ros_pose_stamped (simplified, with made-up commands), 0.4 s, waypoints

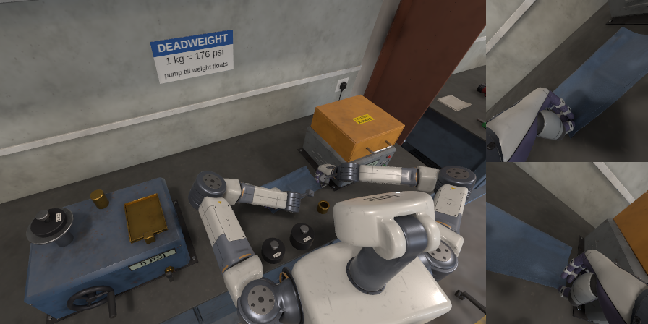R 569 -235 927, 5 1 -100, 100 5 5, 13, tips 15 33 124, 21 61 126, 4 60 125, -13 61 122, -28 63 109. L 515 7 901, 7 1 -100, -98 -16 -7, 1, tips 15 -39 124, 21 -54 125, 4 -55 125, -13 -50 122, -27 -51 109. Base. Camera -92 311 1854, 68 -18 -72, -24 -97 1
right_pose: {position: {x: 0.5686, y: -0.2353, z: 0.9273}, orientation: {x: 0.688, y: 0.726, z: 0.020, w: 0.017}}
right_gripper: {position: 0.0128}
right_thumb: {thumb_x: 0.0150, thumb_y: 0.0327, thumb_z: 0.1244}
right_index: {index_x: 0.0211, index_y: 0.0607, index_z: 0.1257}
right_middle: {middle_x: 0.0040, middle_y: 0.0603, middle_z: 0.1254}
right_ring: {ring_x: -0.0127, ring_y: 0.0608, ring_z: 0.1218}
right_little: {little_x: -0.0276, little_y: 0.0627, little_z: 0.1092}
left_pose: {position: {x: 0.5145, y: 0.0071, z: 0.9013}, orientation: {x: -0.761, y: 0.648, z: -0.023, w: 0.025}}
left_gripper: {position: 0.0007}
left_thumb: {thumb_x: 0.0152, thumb_y: -0.0385, thumb_z: 0.1243}
left_index: {index_x: 0.0212, index_y: -0.0539, index_z: 0.1252}
left_middle: {middle_x: 0.0038, middle_y: -0.0546, middle_z: 0.1249}
left_ring: {ring_x: -0.0126, ring_y: -0.0496, ring_z: 0.1216}
left_little: {little_x: -0.0272, little_y: -0.0514, little_z: 0.1093}
base: {forward: 0.0000, left: 0.0000, turn_left: 0.000}

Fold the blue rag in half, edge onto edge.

right_pose: {position: {x: 0.5686, y: -0.2353, z: 0.9343}, orientation: {x: 0.688, y: 0.726, z: 0.019, w: 0.017}}
right_gripper: {position: 0.0124}
right_thumb: {thumb_x: 0.0150, thumb_y: 0.0333, thumb_z: 0.1244}
right_index: {index_x: 0.0211, index_y: 0.0614, index_z: 0.1257}
right_little: {little_x: -0.0276, little_y: 0.0628, little_z: 0.1092}
left_pose: {position: {x: 0.5146, y: 0.0071, z: 0.9032}, orientation: {x: -0.761, y: 0.648, z: -0.023, w: 0.025}}
left_gripper: {position: 0.0090}
left_thumb: {thumb_x: 0.0152, thumb_y: -0.0351, thumb_z: 0.1243}
left_index: {index_x: 0.0212, index_y: -0.0584, index_z: 0.1252}
left_middle: {middle_x: 0.0039, middle_y: -0.0588, middle_z: 0.1257}
left_ring: {ring_x: -0.0121, ring_y: -0.0597, ring_z: 0.1219}
left_little: {little_x: -0.0282, little_y: -0.0614, little_z: 0.1093}
base: {forward: 0.0000, left: -0.0001, turn_left: 0.000}
